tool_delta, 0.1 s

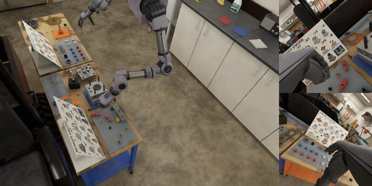R -383 1020 1546, 0 100 0, -93 0 -38, 96, tips 15 -12 123, 26 105 124, 5 106 125, -16 106 122, -40 102 103. L -134 1082 733, 0 100 -1, 90 0 43, 5, tips 15 -37 124, 21 -56 125, 5 -58 125, -12 -42 56, -28 -39 51. Base. Camera 1256, 7 78 62, 100 -9 0

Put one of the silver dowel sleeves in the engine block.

R500500500500500500500 L522508488499501517495t501486495i499507498m500508496r500500500l500500501 B500500500
